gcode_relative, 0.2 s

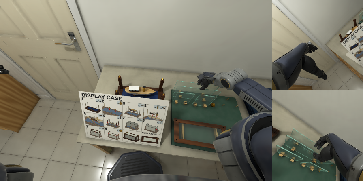R 451 -449 960, 0 0 -100, 95 -30 0, 19, tips 15 30 125, 24 64 126, 6 64 126, -10 40 66, -21 39 60. L 381 406 1232, 18 -11 -98, -85 49 -21, 96, tips 15 12 123, 21 -106 124, 4 -106 125, -13 -107 122, -28 -104 102. Base. Head -9 56. Camera 102 -10 1533, 54 -8 -83, -15 -99 0

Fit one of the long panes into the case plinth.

T1 G91 G1 X0.0 Y0.0 Z0.0 A0.0 B0.0 C0.0 S12.9
T1 M100 (thumb) 0.0 2.1 -0.4
T1 M100 (index) 0.0 -2.1 0.1
T1 M100 (middle) 0.0 -1.9 0.1
